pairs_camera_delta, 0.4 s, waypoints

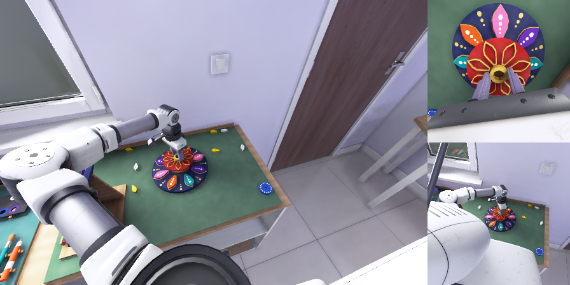R -164 60 759, 0 70 71, -73 -49 48, 37. Base. Camera 1438, 0 -71 -71

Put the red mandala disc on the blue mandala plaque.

position x=+0 y=+5 z=+5 rotation rx=+0.0 ry=+0.4 rz=-0.3 grip=-8 | base forward=+0 left=+0 turn_left=+0.0
